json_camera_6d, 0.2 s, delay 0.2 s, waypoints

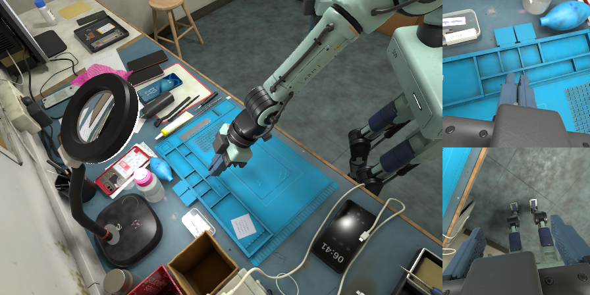R 242 -267 648, 11 57 81, 9 -82 56, 94. L -17 57 660, -47 63 62, -29 -77 57, 6. Camera 627, -11 -57 -81
{"right": {"position": [0.242, -0.267, 0.648], "rotation": [-0.990, -0.016, 0.142, 0.095, -0.821, 0.563], "gripper": 0.094}, "left": {"position": [-0.017, 0.057, 0.660], "rotation": [-0.838, -0.091, -0.538, -0.285, -0.767, 0.574], "gripper": 0.006}}

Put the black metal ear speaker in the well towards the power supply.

{"right": {"position": [0.241, -0.267, 0.648], "rotation": [-0.990, -0.017, 0.141, 0.095, -0.821, 0.563], "gripper": 0.094}, "left": {"position": [-0.045, 0.073, 0.654], "rotation": [-0.715, 0.090, -0.694, -0.580, -0.630, 0.516], "gripper": 0.005}}
